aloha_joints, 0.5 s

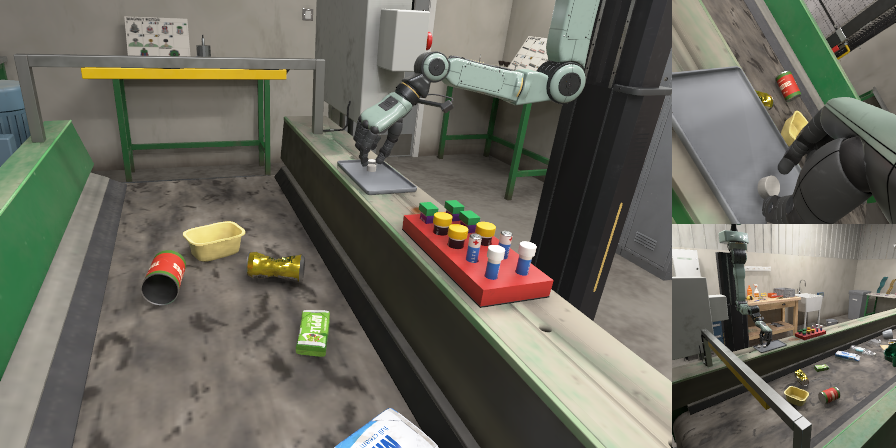R joints 9 -8 108 8 -60 -34, 537 -48 235, 11 -23 -97, 95 32 3, 16, tips 19 31 149, 20 80 150, 8 52 90, -14 49 79. Torso joints 827. Base. Camera 997 1055 590, -29 -86 -41, -95 30 5
[0.162, -0.132, 1.887, 0.131, -1.049, -0.593, 0.14, 0.019, 0.031, 0.149, 0.020, 0.080, 0.150, 0.008, 0.052, 0.090, -0.014, 0.049, 0.079, 0.827, 0.000, 0.000, 0.000]

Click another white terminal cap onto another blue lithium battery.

[0.161, -0.138, 1.859, 0.131, -1.012, -0.595, 0.14, 0.019, 0.031, 0.149, 0.020, 0.081, 0.150, 0.008, 0.052, 0.089, -0.014, 0.049, 0.079, 0.827, 0.000, 0.000, 0.000]
